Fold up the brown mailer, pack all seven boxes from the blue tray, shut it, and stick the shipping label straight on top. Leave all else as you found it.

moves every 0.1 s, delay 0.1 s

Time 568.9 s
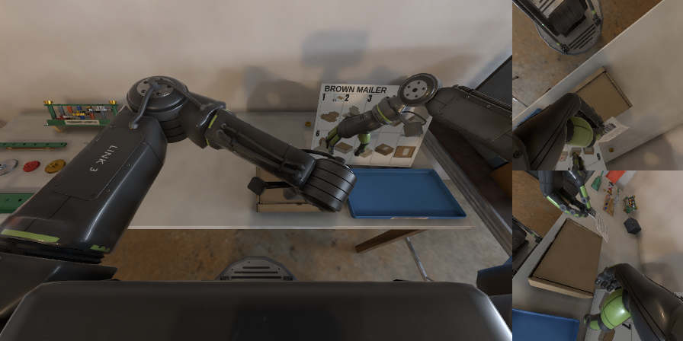C555 R570605342513599496405514527060t515510625i522584625m504585625r487584621l473587609e622552275 L524596318498534594499406534000t514459623i520449625m502449625r488453622l473451609e463546314 E500555

L525502495t503473487i499520490
L518501497500502500500
L509500498
L502499499
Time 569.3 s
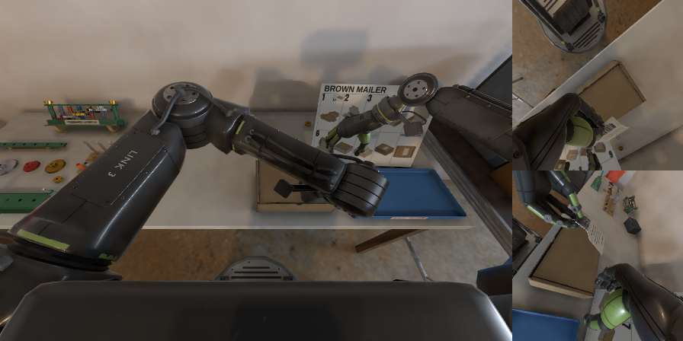C555 R570605342513599496405514527060t515510625i522584625m504585625r487584621l473587609e622552275 L532597317500534594501406534000t514459623i520449625m502449625r488453622l473451609e469547312 E500555

hold
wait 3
L498499499
hold
hold
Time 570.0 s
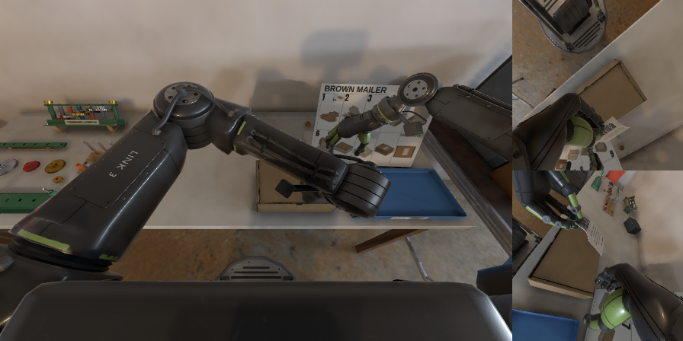C555 R570605342513599496405514527060t515510625i522584625m504585625r487584621l473587609e622552275 L532597317500534594501406534000t514459623i520449625m502449625r488453622l473451609e470547311 E500555

hold
L499505500498500500500
Re500499500 L499511501497500500500e497516501
L498515502496500499500e495524501
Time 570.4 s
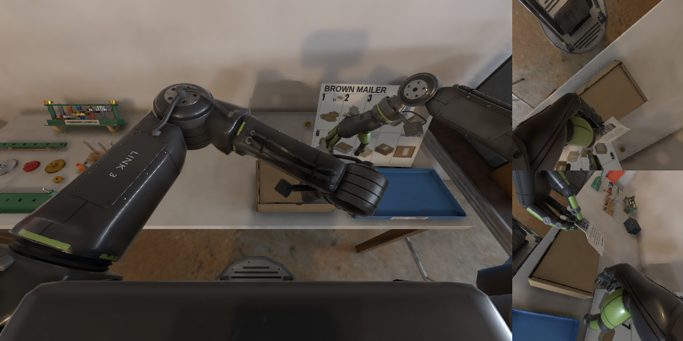C555 R570605342513599496405514527060t515510625i522584625m504585625r487584621l473587609e622552275 L532600318500537593501407537000t514459623i520449625m502449625r488453622l473451609e469550312 E500555

L498516502496500499500e496521500
L499516502496500500500e497521499
L499515502496500500500e497523498
L499512501497500500500e497518498
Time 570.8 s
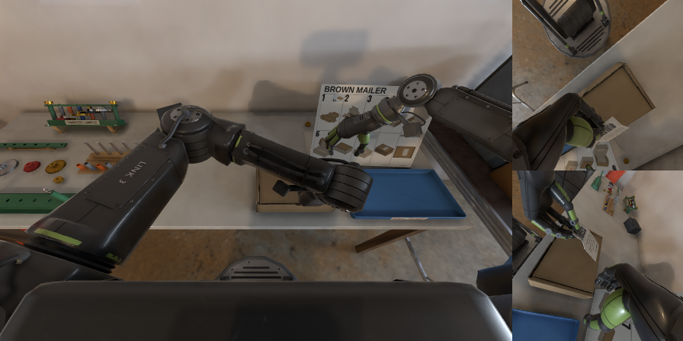C555 R570605342513599496405514527060t515510625i522584625m504585625r487584621l473587609e622552275 L532608319500543591500409543000t514459623i520450625m502449625r488453622l473451609e467560312 E500555

L499509501498500500500
hold
Lt502474487i498521489m503510494
hold
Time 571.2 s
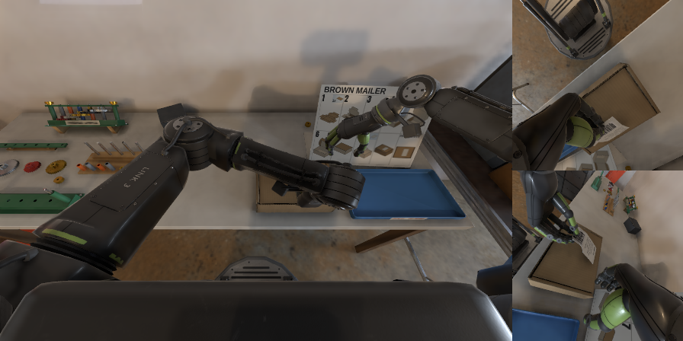C555 R570606342513599496405514527060t515510625i522584625m504585625r487584621l473587609e622552275 L532611319500544590500410544000t514459623i520450625m502449625r488453622l473451609e466563311 E500555

L499499499
R498499499 L499500499
R491500497500498500500 L499502499
R484501496499496500500 L499504499
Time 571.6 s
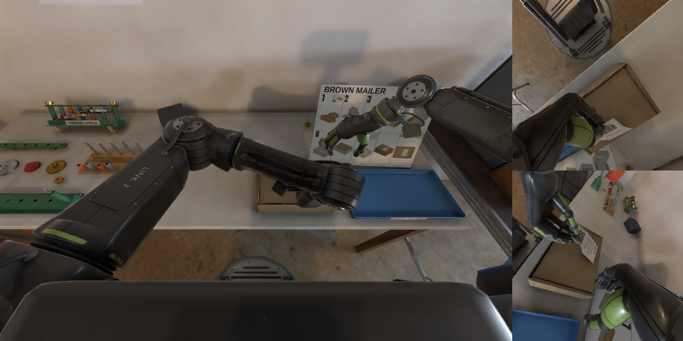C555 R569606342513599496404514526060t515510625i522584625m504585625r487584621l473587609e622553275 L532611319500544590500410544000t515459624i522451625m505448625r488453622l473451609e466563311 E500555

R478502495499494500500 L499505499499500500500
R475502494499493500500 L499505499e500511498
R474502493498493500500 L499505499e500514497
R475502493498494500500 L499505499e500513497
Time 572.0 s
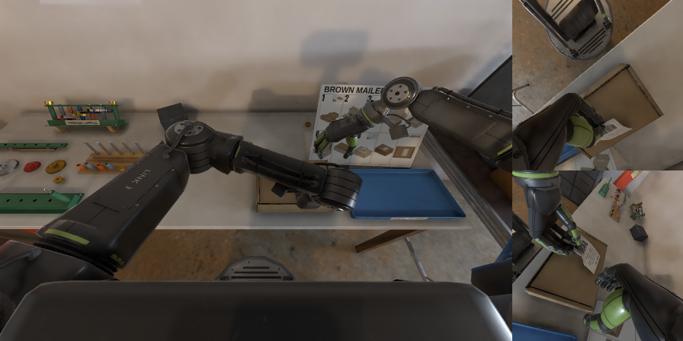C555 R559607339514599495402514516060t515510625i522584625m504585625r487584621l473587609e619553280 L532614319500545589500411545000t514459624i522451625m505448625r488453622l473451609e466567311 E500555

R475503493499494500500 L499505499
R475505493499494501500 L499505499499500500500
R476506494499494501500 L500502499t503473487i497520490m500510494
R477509495499495500500
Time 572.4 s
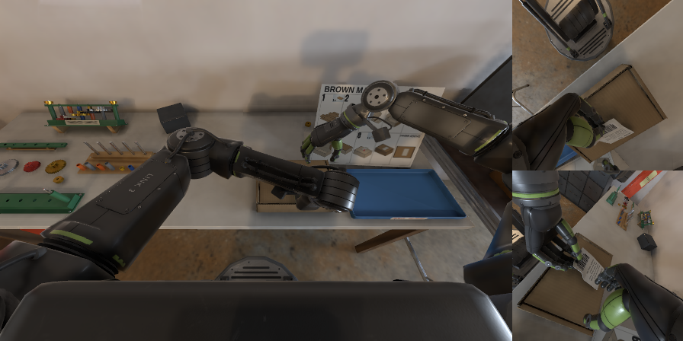C555 R549610337513599494401514507060t515510625i522584625m504585625r487584621l473587609e615555285 L532616319500546589500411546000t514459624i522450625m505448625r488453622l473451609e466569310 E500555

R480514496499497500500
R484518497
R490520498 L499499499
R495519498
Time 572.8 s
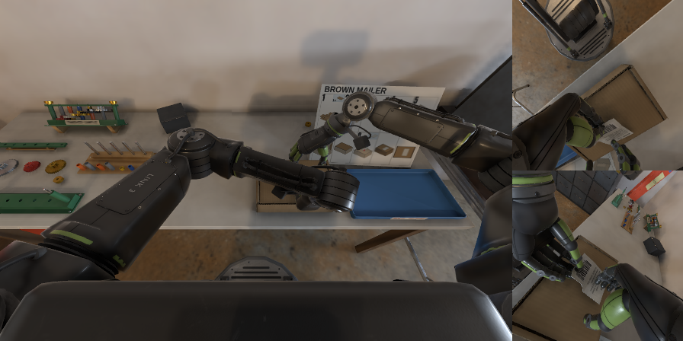C555 R542617336513599494401514504060t515510625i522584625m504585625r487584621l473587609e612559289 L532616319500546589500411546000t514459624i521450625m506448625r488453622l473451609e466569310 E500555

R498516498
R498511499e499502501
R499506499
Lt504474488m499510495
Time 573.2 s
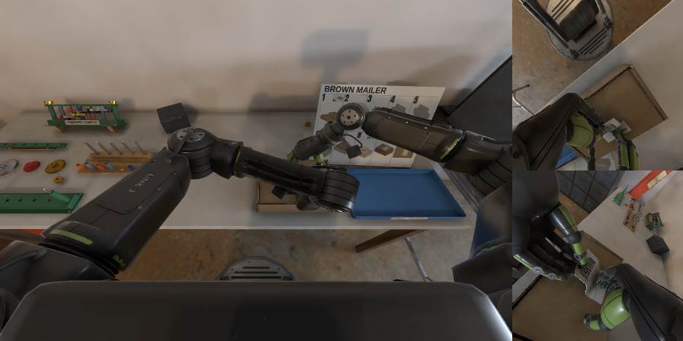C555 R541622336513599494401513504059t515510625i522584625m504583624r487584621l473587609e611560289 L532616319500546589500411546000t514459624i521450625m506449625r488453622l473451609e466569310 E500555

Rm500501501
hold
Lt503479491i499516493m501507496
Rm500502501 L499499498t501493498i500505498m501502499
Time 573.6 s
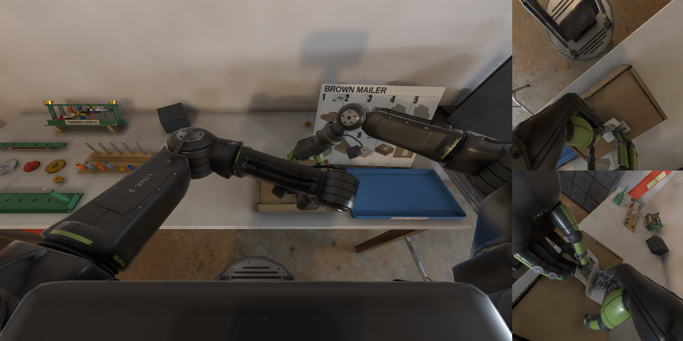C555 R541622336513599494401513504059t515510625i522584625m504583625r487584621l473587609e611560289 L532616319500546589500411546000t514459624i520450625m503449625r488453622l473451609e466569310 E500555

L500499496t500501500i501499500m500499500r500499500l500499500
Rm500503502 L500499494499500500500t501503500i501497500m500497500r500496500l500496500
L499499493498500500500t500505500i500493501m500495500r500494500l500495500
L499499490497500500500t500512500i500486500m500489500r500487500l499484500
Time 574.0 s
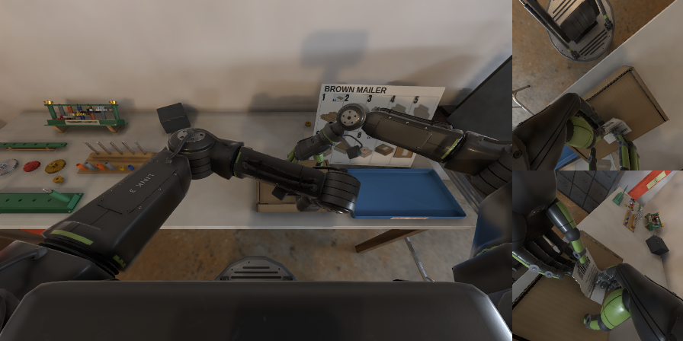C555 R541622336513599494401513504059t515510625i522584625m505583625r487584621l473587609e611560289 L532616317500547588500412547003t514463624i520445626m504444625r488449621l473448609e466569310 E500555

R500501499m499503501 L499499487496500499500t500508500i501485499m501489499r500490500l499487500
L499499485495500499500i501488498m501490499r500492500l500491500
Rm499504501 L499499485495500500500t501501500i500497498r500494500l500496500
Ri499500500 L499500485495500500500i500503500m500498499
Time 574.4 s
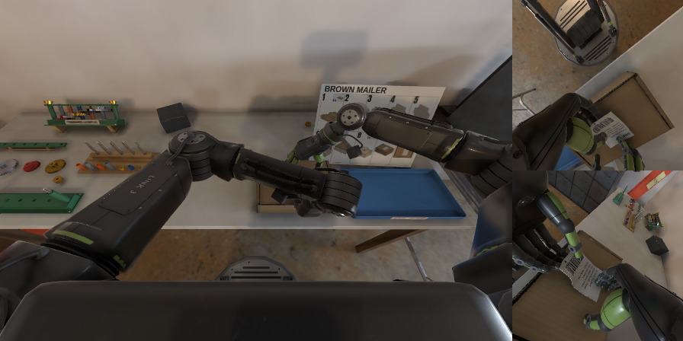C555 R541622336513599494401513504059t515510625i522584625m504584626r487584621l473587609e611560289 L532616312500553585500415553025t515470624i521430624m505431625r488438621l472434609e466571309 E500555

Rm499503501 L499500485494500500500i500505501m500502499
L498500488494500500500
L498500489495500500500m500503500
L498500491497500500500
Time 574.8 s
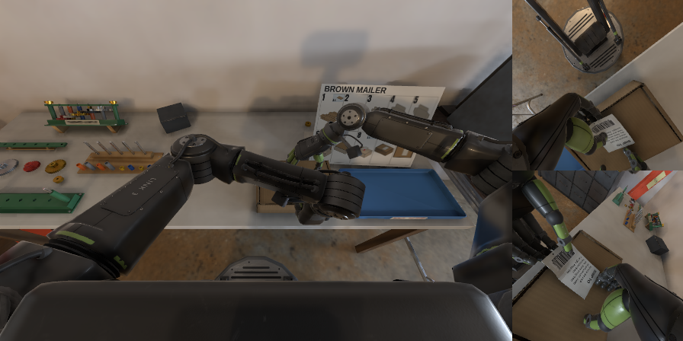C555 R541622336513599494401513504059t515510625i521584625m504584626r487584621l473587609e611560289 L531617307500560580500420560022t515471624i521435625m505433624r488435621l472433609e467573309 E500555

L498499493497500500500m499502501
Rm499503500 Lm499502501
L499499499
hold
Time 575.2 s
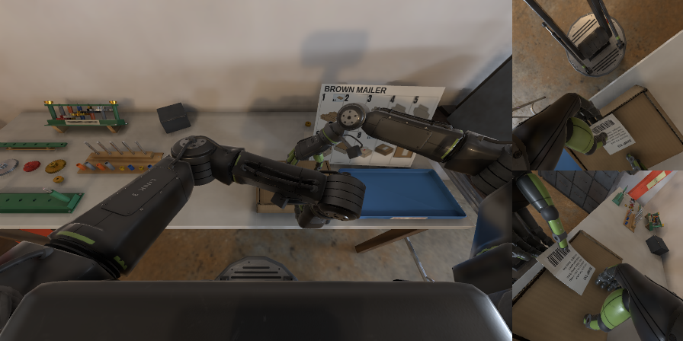C555 R541622336513599494401513504059t515510625i521584625m504584625r487584621l473587609e611560289 L531617305500562578500422562020t515471624i521435625m504436625r488435621l472433609e466573309 E500555

hold
hold
R501493500 Lt500496500i500505500m500506500r500505500l500505500
R503486501m500503501 Lm500505500
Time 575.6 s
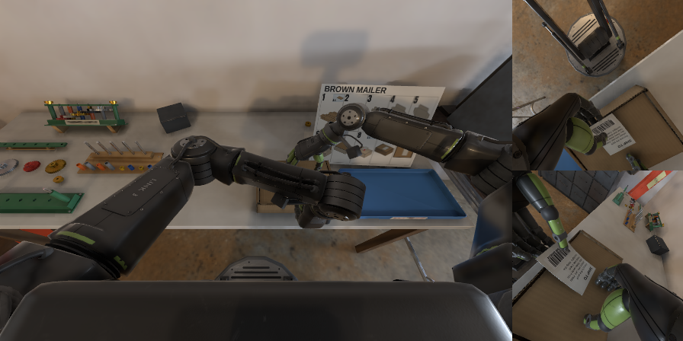C555 R542621336513599494401513504060t515510625i521584625m503586625r487584621l473587609e611560289 L531617305500562578500422562018t515470624i521436626m504437626r488436622l472434609e467573309 E500555

R505479501m501500500 Lt500496500i500506500m500506500r500505500l500505500
R508477500m501498500 Lt500497500i500506500m500506500r500505500l500505500
R514481500 Lt500497500i500506500m500506500r500505500l500505500
R519486501m500498500 Lt500497501i500506500m500506500r500505500l500505500
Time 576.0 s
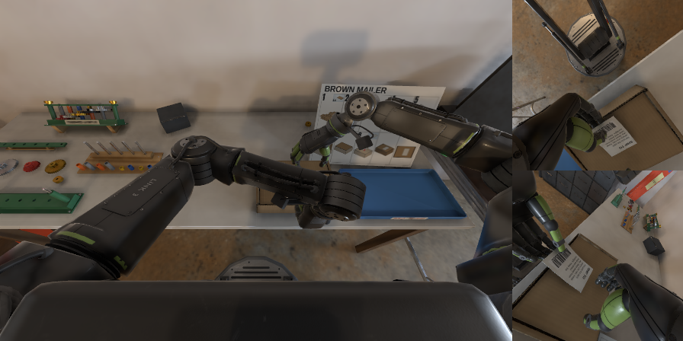C555 R546613337513599494401513504060t515510625i521584625m504585626r487584621l473587609e614557287 L531617305500562578500422562006t515466624i521444626m504445626r488443622l472441609e467573308 E500555

R522491501 L499497500503500500500t500496500i500505499r500505500l500505500
R523493501 L499495502506499500500t500495500r500504500l500504500
R522494500 L499494502507499500500t500494500i500502500
R520494499 L499494503508499500500t500495498i500502499m501503498r500505500l500505500
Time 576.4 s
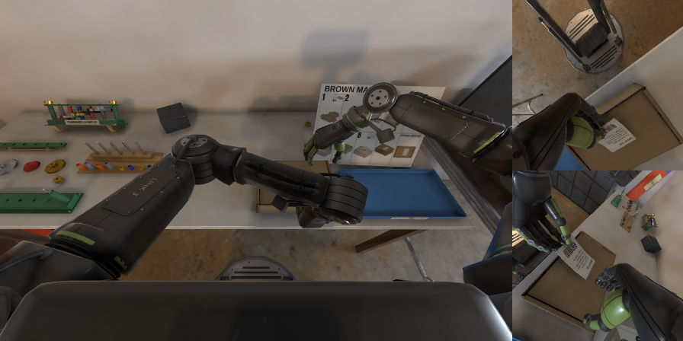C555 R556610337513599494401513504059t515510625i521584625m504584626r487584621l473587609e617556282 L531615306499556583500417556000t515462625i521448626m503449626r488448622l472447609e467572309 E500555

R516495499e505495494 L500494507509499500500t501484493i499510496m501506497
R511496500 L501495511508499500500t503473486i498516492m501509495
L500496514507498500500t504470485i498517492m501509495
L500497515506498500500t503472486m501510495
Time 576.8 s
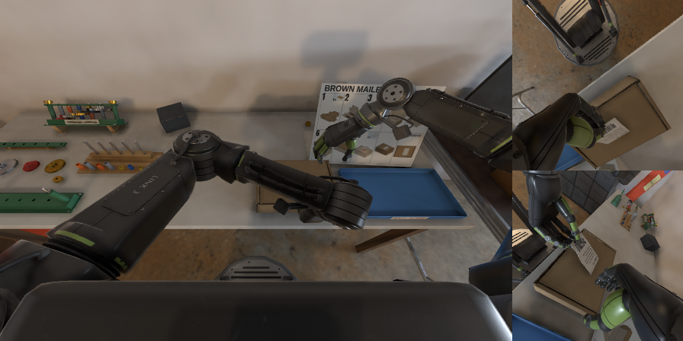C555 R561608337513599494401513504059t515510625i521584625m504584626r487584621l473587609e619554280 L531613310497547588499412547000t516459624i523450625m504450625r488453622l472451609e469570309 E500555

R499499499 L500497515506498500500
L501497514506499500500
L501498510504499500500
L500499507503499500500
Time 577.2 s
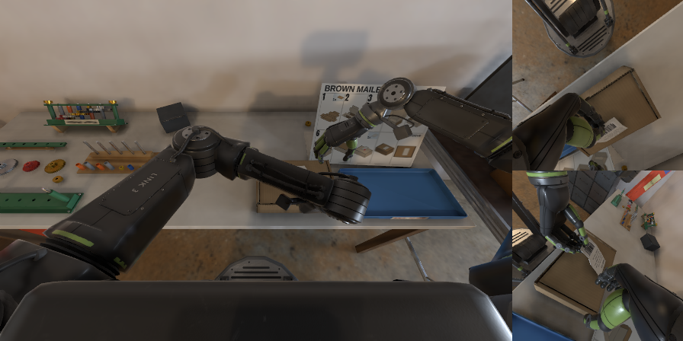C555 R561608337513599494401514504059t515510625i521584625m504584626r487584621l473587609e619554280 L532612317495539592498408539000t516459623i521449625m505450625r488453622l472451609e469567309 E500555

hold
L499499501
hold
hold
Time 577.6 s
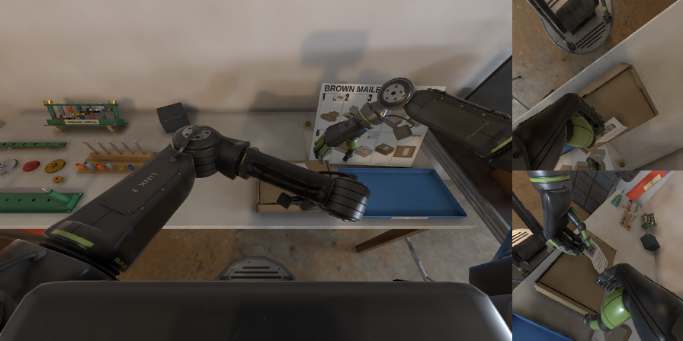C555 R561608337513599494401514504059t515510625i521584625m504584626r487584621l473587609e619554280 L532612318494538592498407538000t516459623i521449625m505450625r488453622l472451609e469567309 E500555

R492500499 L499501499499500500500
R485500498 L499503499498500500500
R480501498 L498505499497500500500
R478501498 L499505499497500500500
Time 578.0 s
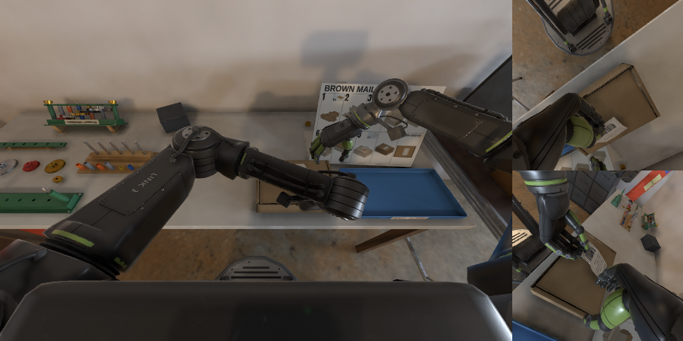C555 R556609337513599494401514504059t515510625i521584625m504584626r487584621l473587609e617554282 L532613318494540591498408540000t516459623i521449625m505450625r488453622l472451609e468568309 E500555

R477502498 L499504499497500499500
R478503497 L500503499497500499500
R479506498 L499504499497500500500
R481510499 L499504499498500500500
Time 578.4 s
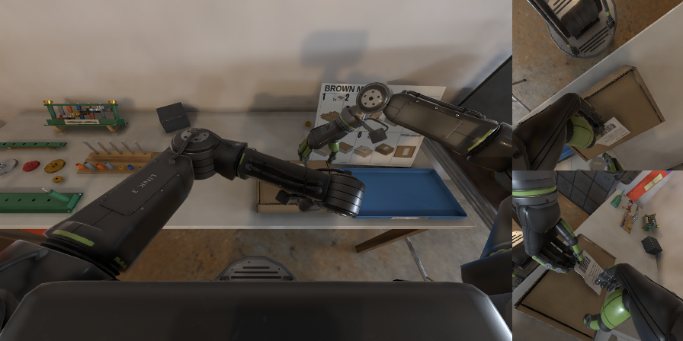C555 R547611337514599494401514504059t515510625i521584625m504584626r487584621l473587609e614556286 L532616318494545589497410544000t516459623i521449625m505450625r488453622l472451609e468569309 E500555

R484514499 Lt504473486i498518491
R487517499 L499500499499500500500
R492519499e495505504
R496518499
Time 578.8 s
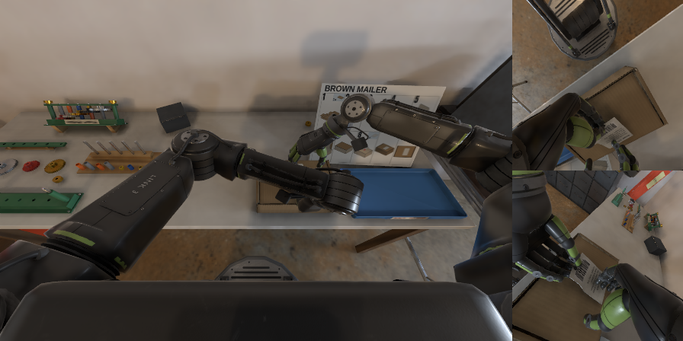C555 R542618337513599494401514504059t515510625i521584625m504584626r487584621l473587609e611558289 L532617318494546589498411546000t516459623i522449625m506449625r488453622l472451609e468570309 E500555

R498514499
R499510498
R500508499 Lt504474487i497517492m499512494
Rm499503501
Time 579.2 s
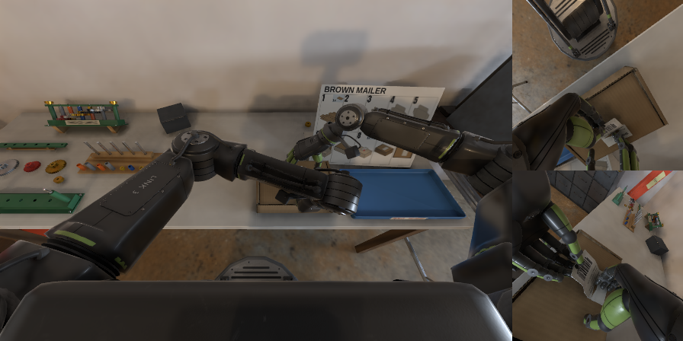C555 R541623337512599495401512504057t515510625i521583625m504581624r487584621l473587609e611561290 L532618318494546589498411546000t516459623i522450625m504449626r488453622l472451609e468570310 E500555

R502506499m499504502
Ri501502501m499506502 Lm503509495
Lt503479491i498512494m503507496
Ri501502500m499507502 Lt501493498i499504498m501502499
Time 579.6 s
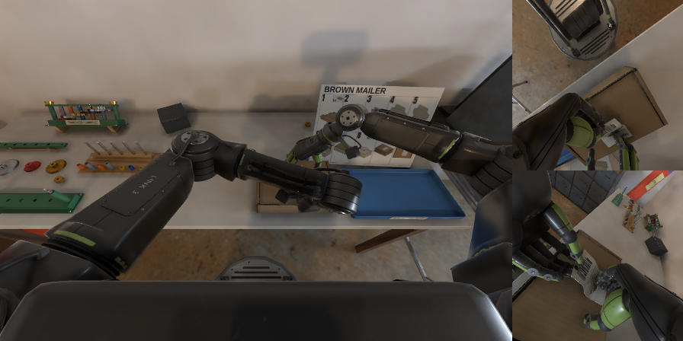C555 R541623337511599495401512504057t515510625i521583625m504581624r487584621l473587609e611561290 L532618318494546589498411546000t516459623i522450625m502450626r488453622l472451609e468570310 E500555

Ri501502500m499507502 L499499497t500501500i500499500m499499500r500499500l500499500
Ri500503500m499507502 L499499495498500499500t500503500i500497500m499497500r500496500l500496500
Rm499508502 L500499494497500499500t500505499i500494500m499495499r500494500l499495500
Rm499508503 L500498491496500500500t500512500i500487500m499486498r500488500l499482501
